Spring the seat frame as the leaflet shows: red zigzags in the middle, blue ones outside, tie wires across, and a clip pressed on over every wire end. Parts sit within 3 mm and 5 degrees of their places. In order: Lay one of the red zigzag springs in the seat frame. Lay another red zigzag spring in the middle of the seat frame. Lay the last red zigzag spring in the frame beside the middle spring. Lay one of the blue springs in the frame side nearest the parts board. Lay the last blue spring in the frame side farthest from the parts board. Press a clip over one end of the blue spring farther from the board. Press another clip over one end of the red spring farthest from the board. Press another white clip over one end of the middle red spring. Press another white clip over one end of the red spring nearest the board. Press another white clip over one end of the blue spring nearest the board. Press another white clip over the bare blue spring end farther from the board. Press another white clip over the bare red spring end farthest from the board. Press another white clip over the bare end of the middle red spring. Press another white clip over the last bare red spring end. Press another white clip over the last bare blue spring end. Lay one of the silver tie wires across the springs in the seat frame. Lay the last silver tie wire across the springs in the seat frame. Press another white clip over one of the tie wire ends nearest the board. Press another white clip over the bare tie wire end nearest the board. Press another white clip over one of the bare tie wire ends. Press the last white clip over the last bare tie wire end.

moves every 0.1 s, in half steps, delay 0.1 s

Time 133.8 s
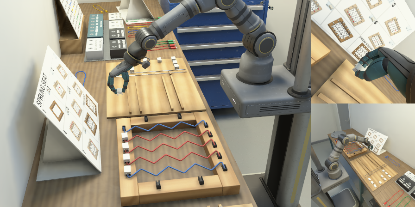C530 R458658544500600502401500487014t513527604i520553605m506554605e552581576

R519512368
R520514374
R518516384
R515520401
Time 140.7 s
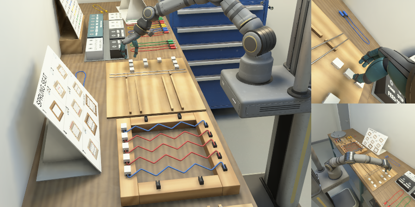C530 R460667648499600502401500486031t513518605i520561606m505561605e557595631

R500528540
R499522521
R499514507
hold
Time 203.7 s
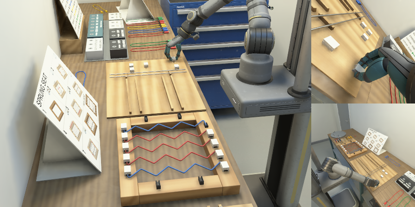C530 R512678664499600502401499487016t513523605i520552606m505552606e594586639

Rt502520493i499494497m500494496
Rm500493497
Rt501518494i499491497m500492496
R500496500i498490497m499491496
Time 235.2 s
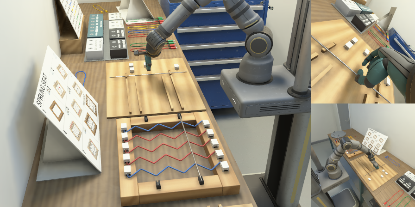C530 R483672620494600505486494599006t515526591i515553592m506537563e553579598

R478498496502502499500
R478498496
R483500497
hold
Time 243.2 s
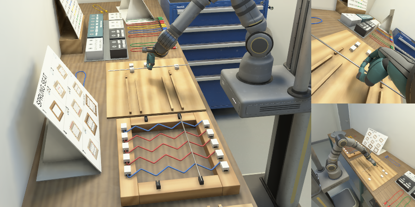C530 R484666609474596501482494598000t515532590i516544592m506538554e561573594

R507468389496468497500
R506472378496462497500
R506478374496458497500
R509482375496454497500
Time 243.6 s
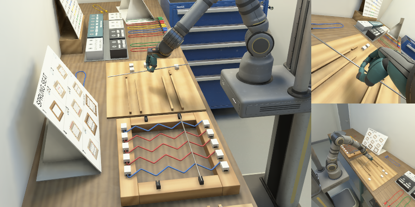C530 R485661589475597494463496593000t515532590i516544592m506538554e567570590

R511486378496454497500
R508486382496454497500
R506490383496454497500e501502493
R504492388496452497500e496504496
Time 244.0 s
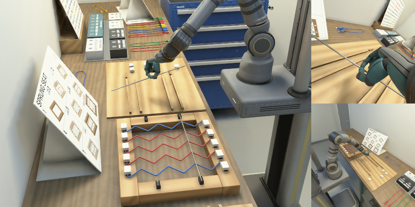C530 R487659568480597486439498579000t515532590i516544592m506538554e570569587

R505494390496452497500
R507496389495452498500
R506496387496454500500
R507498389497454499500
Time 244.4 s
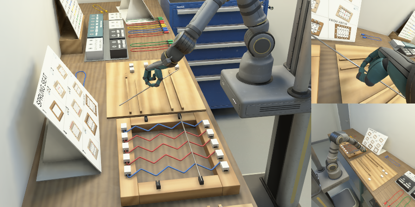C530 R488658548486597480419501559000t515532590i516544592m506538554e568570586

R506498387496454497500
R505500386496454497500
R506502378495454498500
R506504374495454498500e450532480
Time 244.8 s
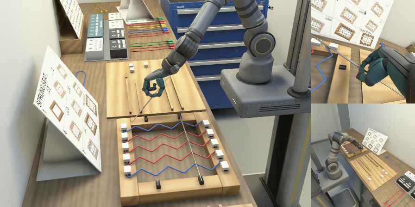C530 R489658528493597475406502534000t515532590i516544592m506538554e564572583

R507506371495454498500
R506506369496456497500
R505510372497462499500
R506512378497466499500
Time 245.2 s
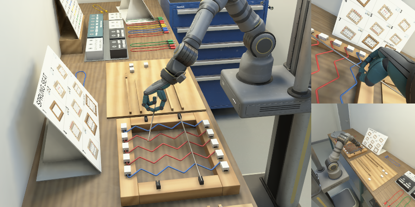C530 R490659505502596473400504508000t515532590i516544592m506538554e555578578

R504514393497474499500
R505516408497480499500
R504520424
R504522442498494501500
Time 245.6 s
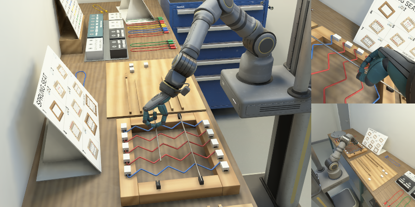C530 R492662486507596473400505492000t515532590i516544592m506538554e548588570

R503522461e488532472
R502518477t501503499i501497498
R500512491t501502500i500498499m500499501
R499506498m500499502
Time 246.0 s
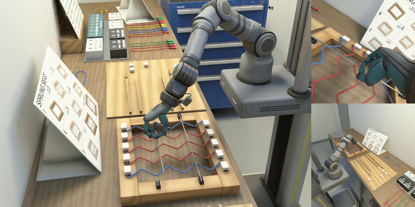C530 R492665479507596473401505490000t515532590i516544592m506538554e546594564

hold
Rm500500502
hold
hold
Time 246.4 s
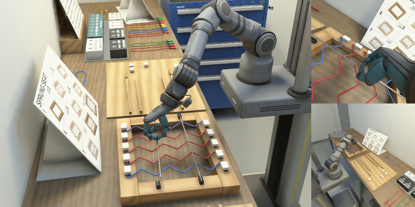C530 R492666478507596472401505491000t515532591i516544592m506537556e546594564

hold
hold
R500496504
hold
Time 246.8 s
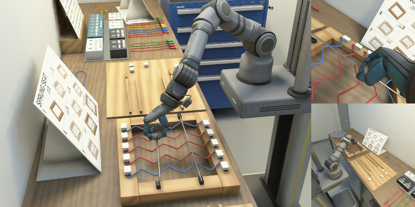C530 R492666478507596472401505491000t515532591i516544592m506537556e546594564

hold
hold
R496500502
R496502502501498502500
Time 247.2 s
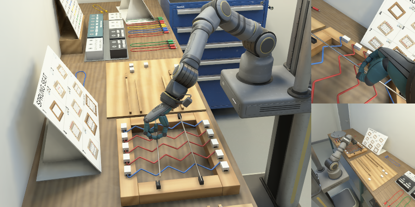C530 R492666479507596472401505491000t515532591i516544592m506537556e546594564

R495506503504496503500
R495508503505496502500
R492510502506494504500
R489512501506494504500
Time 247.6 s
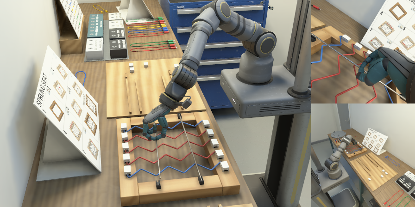C530 R491667479507597475401504489000t515532591i516544592m506537556e545595563

R489514501
R487518502
R489518501
R488516499
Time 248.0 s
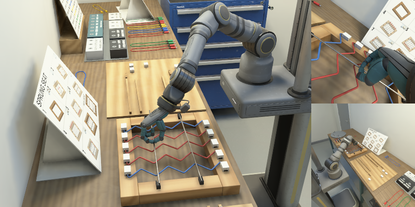C530 R489670479506597477401503486000t515532591i516544592m506537556e544597562

R489512501
R491512500
hold
R496502502
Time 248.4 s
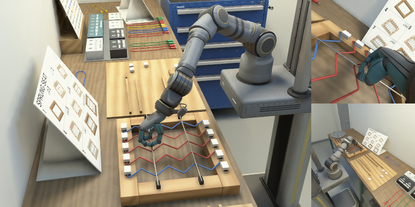C530 R488673478506597477401503486000t515532591i516544592m506537556e544599561

hold
R499500503
R499502503
R499506503
hold
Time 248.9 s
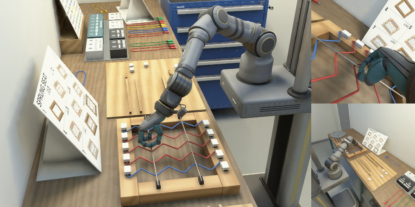C530 R487673478506597477401503486000t515532591i516544592m506537556e543600561

hold
hold
hold
hold
Rt500501499i500499499
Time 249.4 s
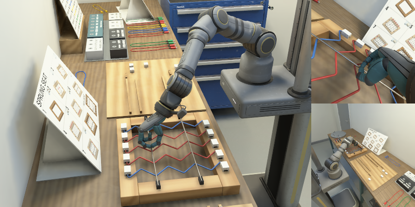C530 R487674478506597477401503486000t515532591i516544592m506537556e543600561

Rt499500500i500499500
Rt500499500i500501500
Rt500498500i500502500
Rt500497500i499503500
Rt500496500i499504500
Rt500498500i499504500m500500502
Rm500499503
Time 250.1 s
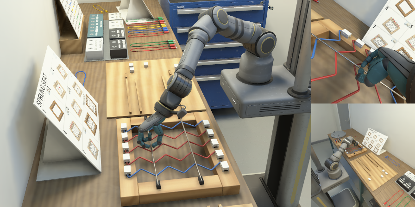C530 R487674479506597477401503486001t515529591i515548592m506537556e543600561

Rm500499503
Rm500499503
R501496502
R499488503
R497478508m499500502
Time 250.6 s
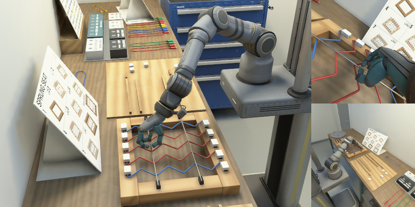C530 R487674479506597477401503486002t515529591i515550592m506536560e543600561

R496470520
R494466541
R489466568502500499500m500501501
R485468595503500501500
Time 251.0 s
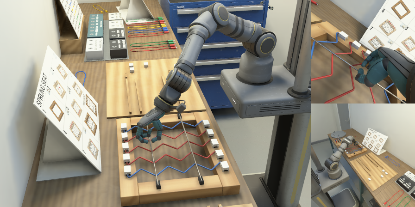C530 R487670481506597477401502486002t515529591i515550592m505536562e544597564

R481474615504500500500e510448578
R480478626504500500500e514450582
R480482633507500501500e521454581
R479484636507500501500
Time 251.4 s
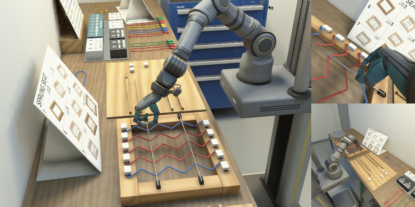C530 R484665499505598479401502487002t515529591i515550592m505537562e546588576

R480488638507500501500
R480490638507500501500
R480492638509500500500
R479492636509500500500
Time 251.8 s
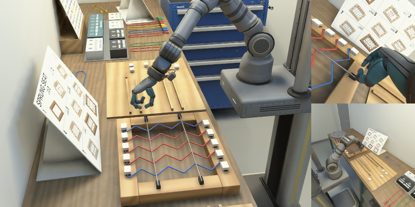C530 R480663523504598483401501487002t515529591i515550592m505537562e551580588

R479494636509500500500e525486563
R479496636508500503500e523492564
R479498636508500503500
R479500636510500502500
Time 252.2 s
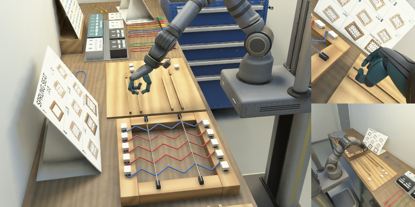C530 R476662546503599487401501487002t515529591i515550592m505537562e556577599

R480500633509500500500
R478502634509500500500
R477502637507500501500
R477504637508500503500e515524571
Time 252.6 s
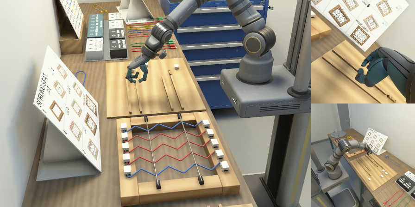C530 R473662570502600493401501486002t515529591i515550592m505537562e559578610

R479504636508500503500e515530571
R480506635508502503500e514534569
R480508635507502501500
R480512635507500501500
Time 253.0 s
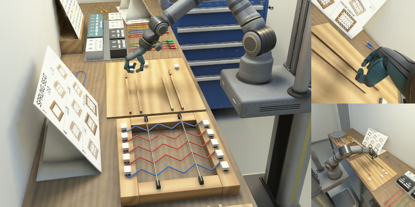C530 R468663596500600497401500487002t515529591i515550592m505537562e563584625

R479516636507500501500
R480518631
R481520619504500503500
R486524601503500501500
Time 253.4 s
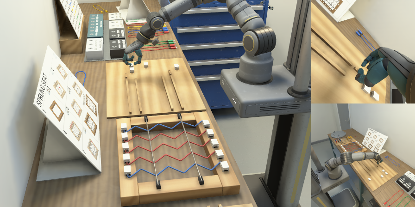C530 R465665617500600501401500487002t515529591i515550592m505537562e564591633

R488528582
R491528558
R493526535
R497518517
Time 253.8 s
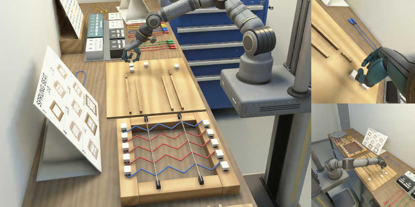C530 R463669632500600501401500487002t515529591i515550592m505537562e563599639

R498510505
hold
hold
hold
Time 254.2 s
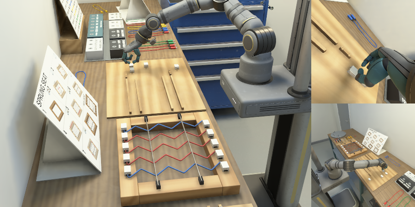C530 R462672634500600502401500487002t515529591i515550592m505537562e563601640

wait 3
R499500498e502504504
Re501504502
R499500498
hold
hold
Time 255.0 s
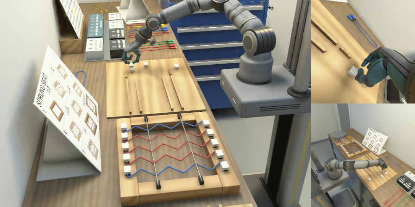C530 R462672634500600502401500487002t515529591i515550592m505537562e563601640

hold
Rt500497503i500504504m500500503
Rt500487511i499515512m499503518
Rt500474514i500529513m498521536
Rt499467510i504531508m499541539
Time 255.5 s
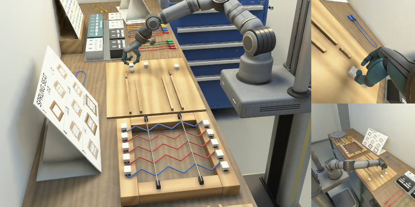C530 R462672634500600502401500487013t515522597i514559601m505536572e563601640

Ri503523501m500549526
Rt498484499i505512499m502533509
Rt498492498i503506499m502520500
Rt499496499m501508499
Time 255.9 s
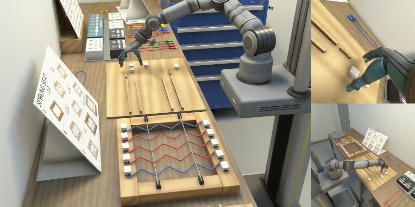C530 R462672634500600502401500487081t514492604i518588605m505583606e563601640

Rt499505501i501495501m500497500
Rt500512501i500489501m500489500
Ri500488501m500488500
Rt500512500i500489500m500489500
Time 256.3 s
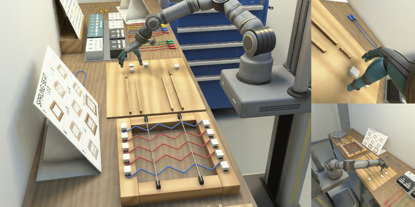C530 R462672634500600502401500487071t513498605i520581606m505581605e563601640

Rt500510500i500490500m500488500
Rt500512500i500490500m500488500
Rt500512500i500489500m500488500
Ri500494500m500495500
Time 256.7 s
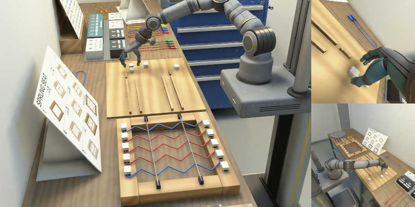C530 R462672634500600502401500487045t513510605i520569606m505567605e563601640

Rt500503500i500495500m500496500
Rt500499500i500498500m500499500
Rt500502499i500496499m500496499
Rt500502500i500498500m500499500
Rt500504499i500498499m500498499
R501504497t500501500i501500500m500501500
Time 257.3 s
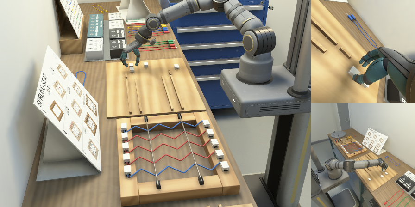C530 R462672634500600502401500487031t513517604i520561605m505561605e563601640

R501508497
R502516499501500502500i500501500
R500522500
R500524500
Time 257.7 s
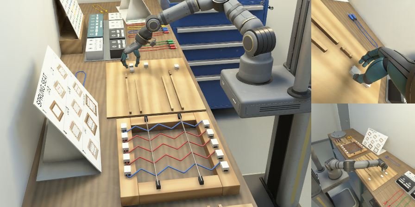C530 R462674634499600502401499487030t513518604i520561605m505561605e563602640

R499520498
R499514498
R500508500
R500504500
